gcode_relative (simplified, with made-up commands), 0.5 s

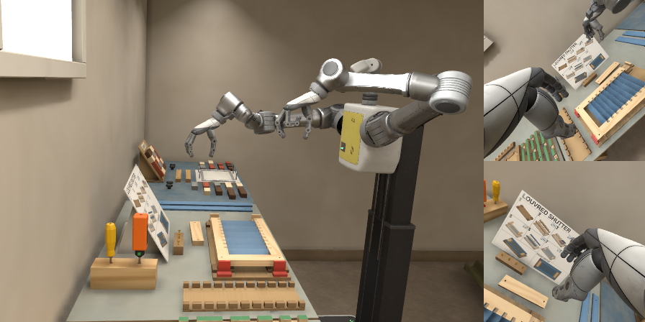R 774 88 1187, 0 0 -100, 100 5 0, 61, tips 12 12 134, 25 90 136, 6 89 136, -11 90 131. L 483 398 1319, 0 0 -100, -98 21 0, 57, tips 13 -14 134, 26 -87 135, 7 -87 135, -11 -43 72. Base. Camera 845 1733 1475, -14 -97 -18, -99 13 6

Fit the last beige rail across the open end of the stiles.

T1 G91 G1 X0.2 Y-0.6 Z-48.5 A0.0 B0.0 C0.0 S61.8
T2 G91 G1 X-0.7 Y0.2 Z-48.4 A0.0 B0.0 C0.0 S57.2
